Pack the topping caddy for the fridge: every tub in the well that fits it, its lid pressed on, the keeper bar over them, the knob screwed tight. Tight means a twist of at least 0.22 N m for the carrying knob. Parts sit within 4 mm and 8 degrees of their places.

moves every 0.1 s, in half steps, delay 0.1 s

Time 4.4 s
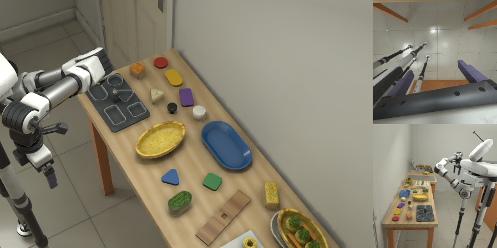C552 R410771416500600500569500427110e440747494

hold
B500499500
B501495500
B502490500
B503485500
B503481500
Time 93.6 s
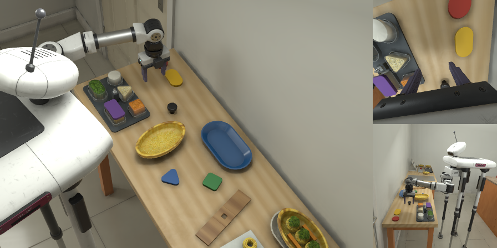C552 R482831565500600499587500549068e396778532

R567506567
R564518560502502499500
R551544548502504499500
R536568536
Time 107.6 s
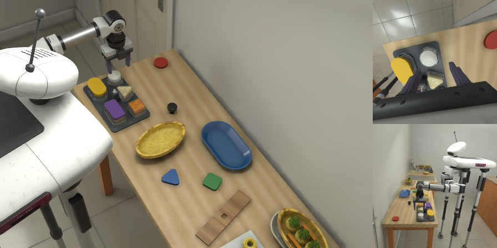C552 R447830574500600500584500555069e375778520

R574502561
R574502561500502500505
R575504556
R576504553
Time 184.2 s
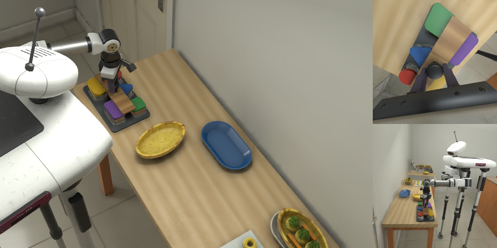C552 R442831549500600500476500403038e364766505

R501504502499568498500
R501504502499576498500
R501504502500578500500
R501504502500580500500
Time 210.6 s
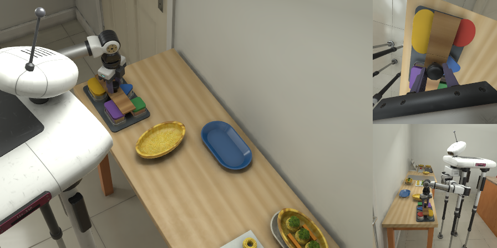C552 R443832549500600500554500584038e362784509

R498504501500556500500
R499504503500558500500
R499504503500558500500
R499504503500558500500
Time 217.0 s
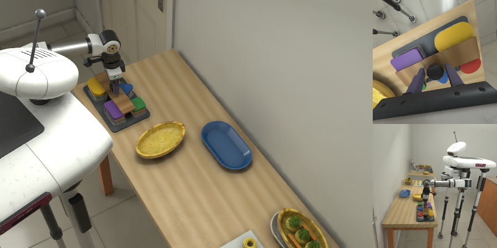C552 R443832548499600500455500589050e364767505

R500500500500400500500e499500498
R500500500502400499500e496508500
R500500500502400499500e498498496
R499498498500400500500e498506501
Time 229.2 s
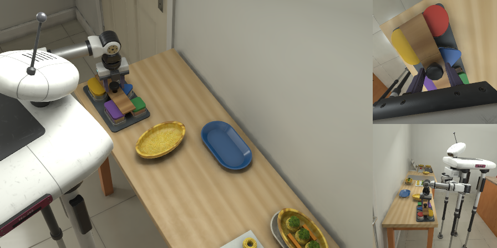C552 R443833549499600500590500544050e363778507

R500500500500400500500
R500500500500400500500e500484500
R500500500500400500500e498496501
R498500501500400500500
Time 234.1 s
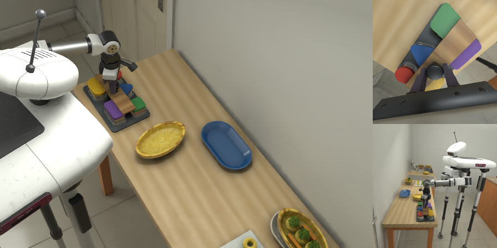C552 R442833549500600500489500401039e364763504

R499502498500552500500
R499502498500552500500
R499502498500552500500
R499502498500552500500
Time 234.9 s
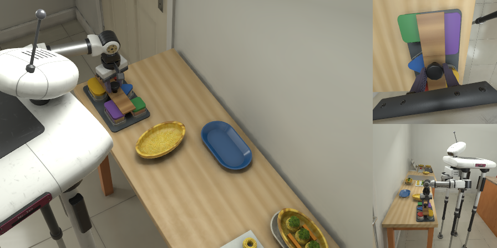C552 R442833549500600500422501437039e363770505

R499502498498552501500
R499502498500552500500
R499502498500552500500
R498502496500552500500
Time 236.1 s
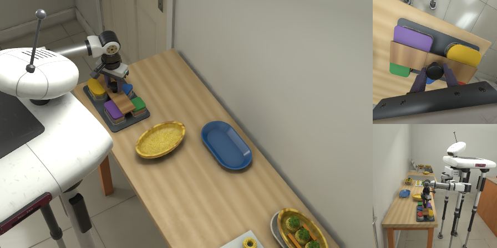C552 R443833549501600501412500547039e362777507

R496502497498550501500
R496502497498550501500
R496502497499538503500
R497504499501524502500
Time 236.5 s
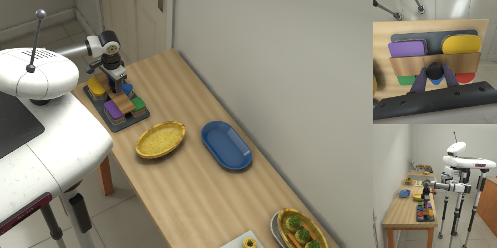C552 R443833549501600500435500576039e362780508

R497502499500518500500
R497502499498518501500
R497502499498518501500
R500500500500492500497
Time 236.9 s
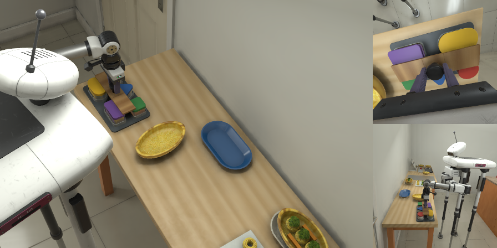C552 R443833549500600500448500585039e362781508

R500500500502486499497
R500500500500494500497
hold
R500500500500500500497
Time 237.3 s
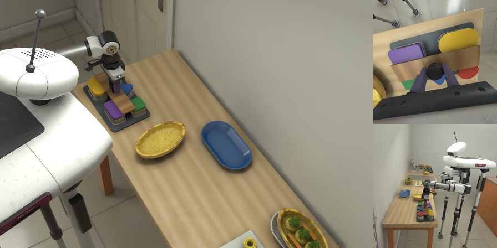C552 R443833549500600500445500584039e362780508

R500502500500500500492
hold
R500504500
R500504500500504500500
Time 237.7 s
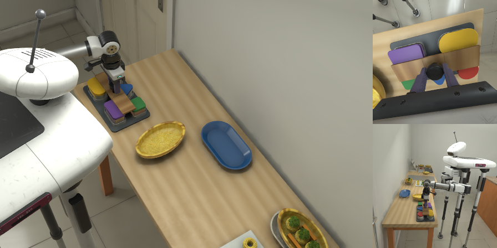C552 R443833549500600500445500584038e362780508

R500504500500506500500
R500504500500506500500
R500504500500506500500
R500504500500506500500
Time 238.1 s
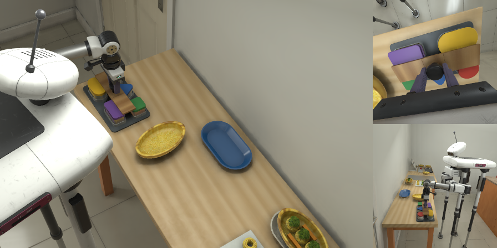C552 R443833549500600500448500586038e362781508

R500504500500506500500
R500504500500506500500
R500504500500506500500
R500504500500506500500
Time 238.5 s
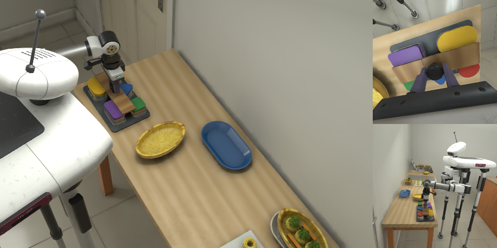C552 R443833549500600500451500587038e362781508

R500504500500506500500
R500504500500506500500
R500504500500506500500
hold
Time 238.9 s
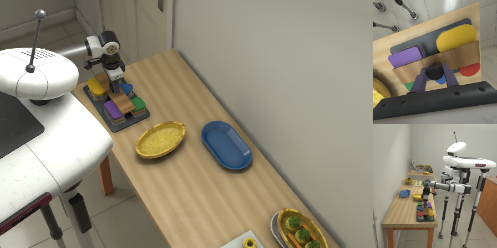C552 R443833549500600500455500589038e362781508

hold
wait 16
R500506500500502500500
R500506500500506500500
R500504500500510500500
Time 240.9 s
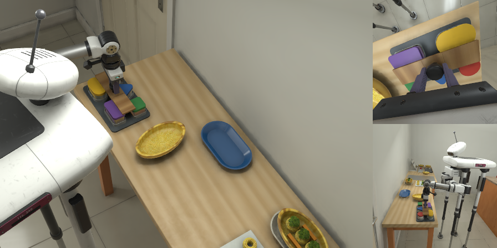C552 R443833549501600501457500590038e362781508

R500504500500510500500
R500506500500510500500
R500506500500512500500
R500504500500510500500
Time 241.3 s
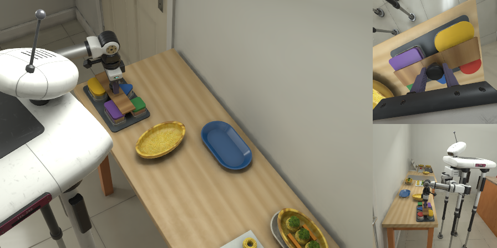C552 R443833549501600501463500593038e362782508

R500504500500510500500
R500506500500510500500
R500506500500510500500
R500504500501512502500
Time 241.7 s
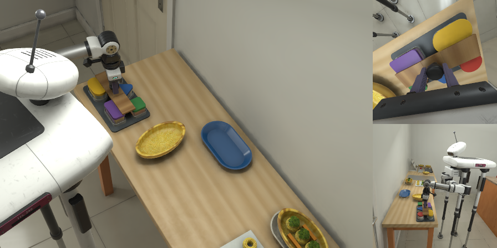C552 R443833549501600501469500595038e362782508

R500504500501512502500
R500504500500510500500
R500504500500510500500
R500506500500510500500
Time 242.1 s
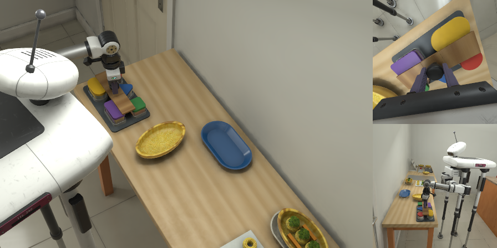C552 R443833549501600500476500597038e362782508

R500504500500510500500
R500504500500512500500
R500504500500512500500
R500506500500510500500
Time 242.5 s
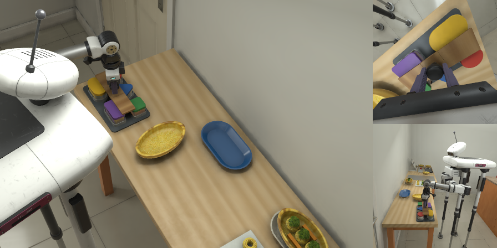C552 R443833549501600500484500599038e362783508

R500504500500510500500
R500504500500510500500
R500504500500510500500
R500506500501510502500
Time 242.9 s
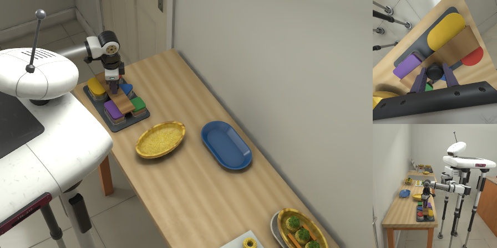C552 R443833549501600500490500599038e362783508

R500504500501512502500
R500504500500512500500
R500506500500510500500
R500504500500510500500
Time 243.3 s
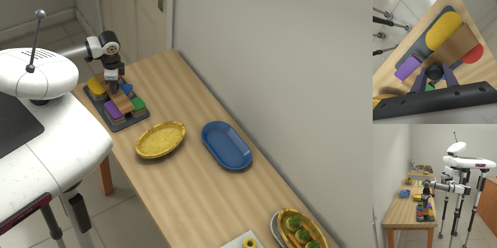C552 R443833549500600500497500600038e362783508

R500504500500512500500
R500506500500512500500
R500504500500510500500
R500504500500510500500
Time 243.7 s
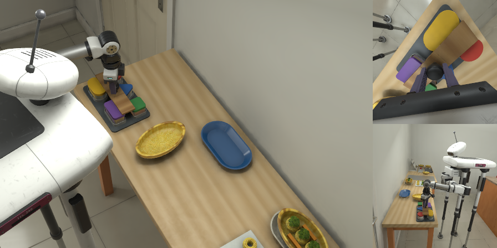C552 R443833549500600500504500600038e362784508

R500506500500510500500
R500506500500512500500
R500504500500512500500
R500504500500510500500
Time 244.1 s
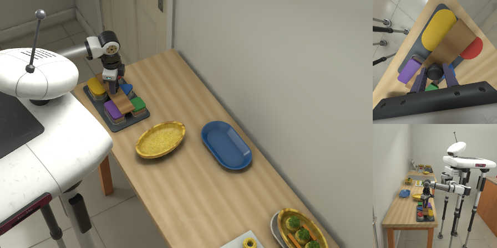C552 R443833549500600500511500599038e362784508

R500504500500510500500
R500506500500512500500
R500506500500512500500
R500504500500510500500
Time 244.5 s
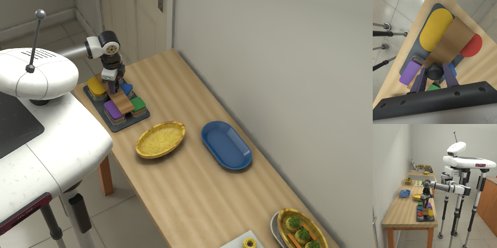C552 R443833549500600500518500598038e362784509

R500504500500510500500
R500504500500508500500
hold
hold
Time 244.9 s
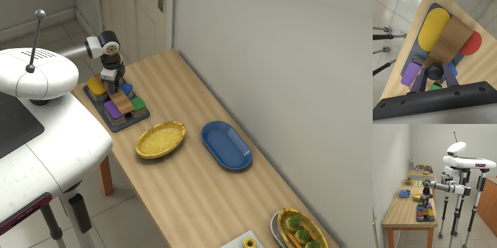C552 R443833549500600500523500597038e362785509

hold
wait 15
R500506500500504500500
R500506500500508500500
R500506500500510500500
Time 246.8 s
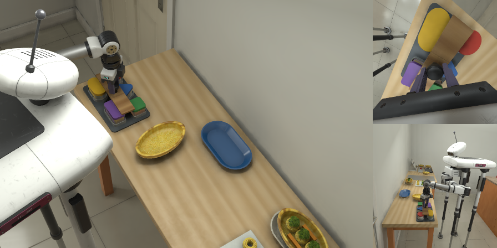C552 R443833549500600500524500597038e362785509

R500506500500512500500
R500506500500510500500
hold
R500506500500504500500
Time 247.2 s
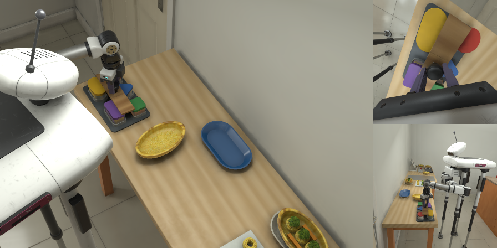C552 R443833549500600500531500595038e362785509

R500506500500506500500
hold
R500506500500504500500
R500504500500506500500
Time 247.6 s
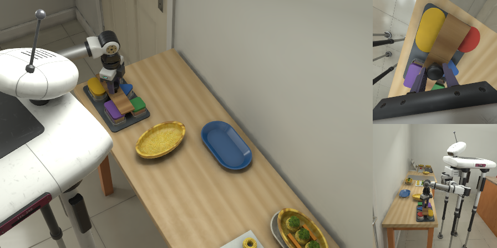C552 R443833549501600500533500595038e362785509

R500506500
R500506500500504500500
R500506500500504500500
R500506500500506500500
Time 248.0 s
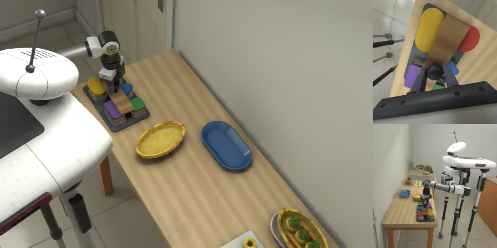C552 R443833549501600500535500594038e362785509

R500506500500506500500
R500506500500508500500
R500506500500510500500
R500506500500510500500
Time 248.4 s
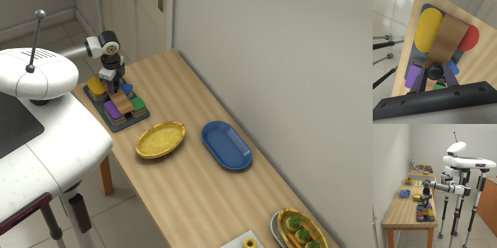C552 R443833549501600500538500593038e362785509

R500506500500510500500
R500506500500512500500
R500504500500512500500
R500506500500510500500
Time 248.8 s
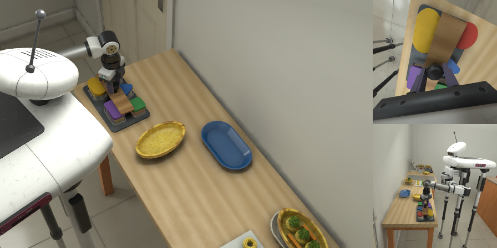C552 R443833549501600500544500590038e362786509

hold
R500506500500504500500
R500506500500506500500
hold
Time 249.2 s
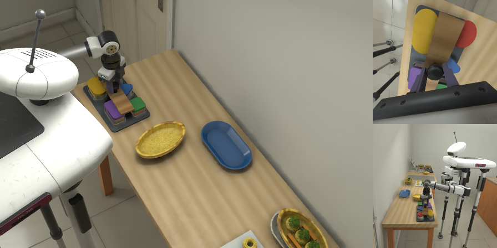C552 R443833549501600500547500588038e362786509

R500506500500506500500
R500506500500508500500
R500506500500510500500
R500506500500510500500
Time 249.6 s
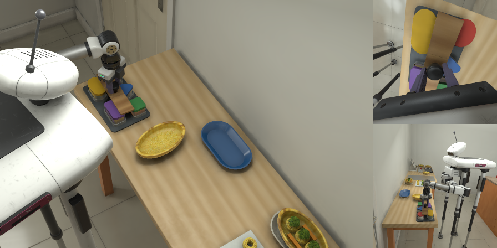C552 R443833549501600500550500586038e362786509

R500506500500510500500
R500506500500510500500
hold
R500506500500506500500
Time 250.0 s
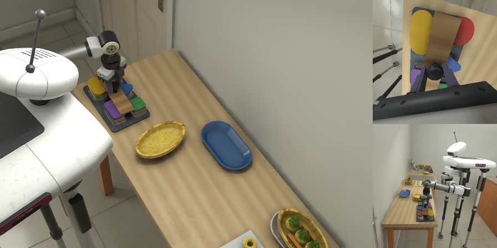C552 R443833549501600500555500583038e362786509

hold
R500504500500506500500
R500506500
R500506500500508500500
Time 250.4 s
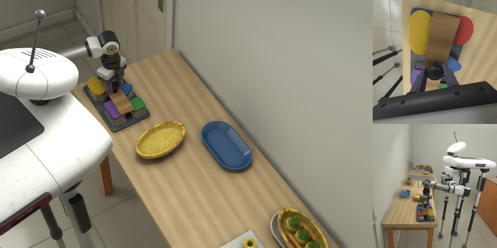C552 R443833549501600500558500582038e362786509

R500506500500510500500
R500506500500512500500
R500506500500512500500
hold
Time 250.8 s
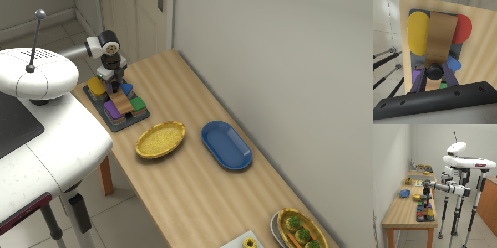C552 R443833549501600500562500579038e362787509

R500506500500506500500
R500506500500506500500
R500506500500506500500
hold
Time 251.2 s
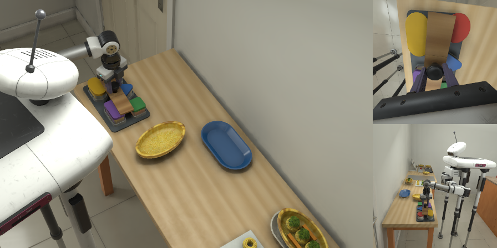C552 R443833549501600500565500576038e362787509

R500506500500506500500
hold
hold
hold
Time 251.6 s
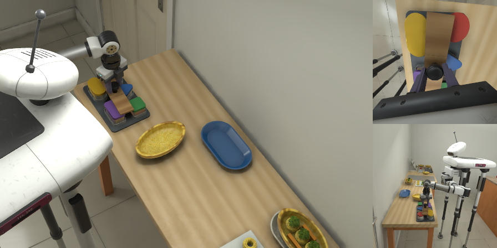C552 R443833549500600500566500575038e362787509

hold
hold
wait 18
R500506500500504500500
R500506500500510500500
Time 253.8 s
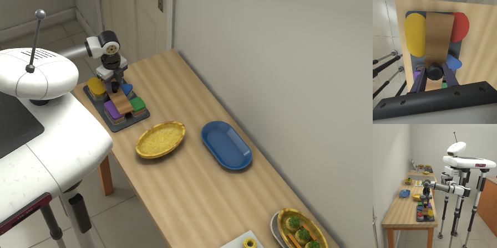C552 R443833549500600500567500574038e362787509

R500506500500518500500
R500506500500524500500
R500506500500524500500
R500506500500518500500
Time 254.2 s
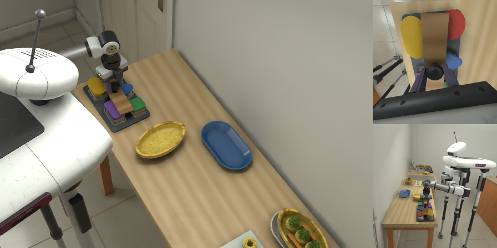C552 R443833549500600500576500565038e362787509

R500500500500496500500
hold
hold
hold
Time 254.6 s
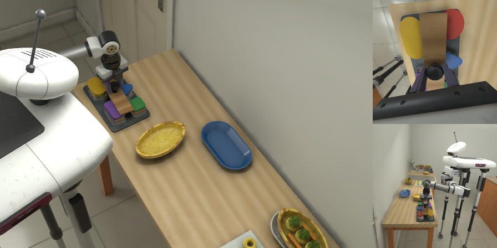C552 R443833549500600500576500565038e362787509

hold
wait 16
R500502500500504500500
R500504500500506500500
R500508500500510500500
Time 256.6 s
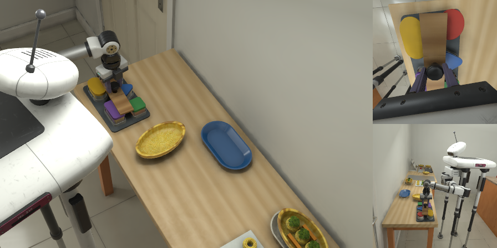C552 R443833549500600500576500565038e362787509

R500508500500512500500
R500508500500510500500
R500506500500508500500
hold
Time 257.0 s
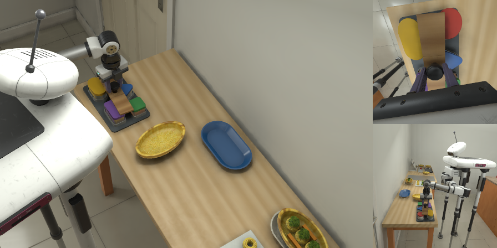C552 R443833549501600500579499561038e362788509

R500508500500506500500
R500506500500506500500
R500506500500506500500
R500506500498506501500
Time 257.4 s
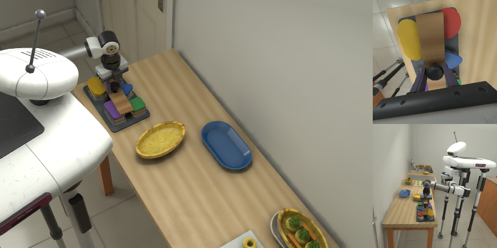C552 R443833549501600500581499559038e362788509

R500508500498506501500
R500506500500506500500
R500506500500506500500
R500508500500506500500
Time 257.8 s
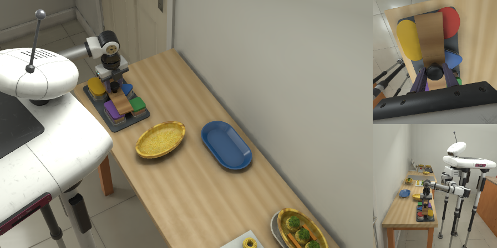C552 R443833549501600500582499557038e362788509

R500506500500506500500
R500506500500508500500
R500506500500510500500
R500508500500512500500
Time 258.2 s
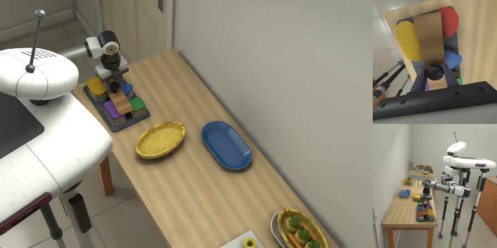C552 R443833549501600500584499554038e362788509

R500506500498514501500
R500506500498512501500
R500506500500512500500
R500508500501512502500
